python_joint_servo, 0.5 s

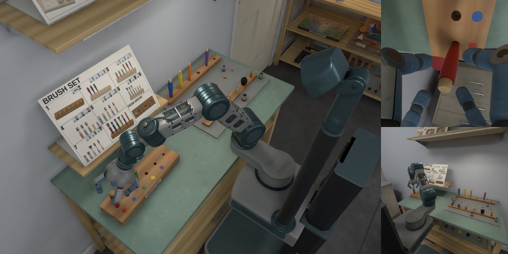R joints 6 -68 31 81 3 45 -77, 490 464 146, 22 33 -92, -74 67 7, 56, tips 0 -36 157, 48 0 157, 0 39 158, -48 0 158. Torso joints 593. Base. Camera -86 751 1184, 39 -52 -76, -80 -60 0
arm.servo_j([0.097, -1.190, 0.545, 1.409, 0.057, 0.784, -1.349])
arm.gripper.move(0.056)
arm.move_thumb(0.000, -0.036, 0.157)
arm.move_index(0.048, 0.000, 0.157)
arm.move_middle(0.000, 0.039, 0.158)
arm.move_ring(-0.048, 0.000, 0.158)
torso.move(0.593)
base.move(0.000, 0.000, 0.000)

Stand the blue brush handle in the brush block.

arm.servo_j([0.051, -1.141, 0.479, 1.339, 0.065, 0.921, -1.363])
arm.move_thumb(0.000, -0.038, 0.157)
arm.move_index(0.037, 0.000, 0.158)
arm.move_middle(0.000, 0.037, 0.158)
arm.move_ring(-0.037, 0.000, 0.158)
